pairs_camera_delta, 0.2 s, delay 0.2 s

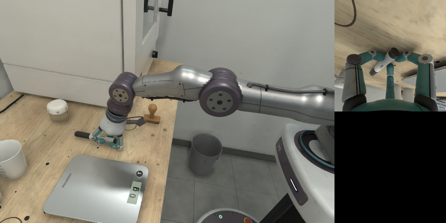R -191 99 650, -38 68 62, -12 63 -77, 20, tips 0 -18 110, 14 8 108, -14 8 109. Camera 509, 12 -77 -63

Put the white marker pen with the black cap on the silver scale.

position x=+2 y=-18 z=-13 rotation rx=+0.0 ry=+0.0 rz=+0.1 grip=-15 thumb thumb_x=+0 thumb_y=+4 thumb_z=-2 index index_x=+0 index_y=-1 index_z=+0 middle middle_x=+2 middle_y=-2 middle_z=-1
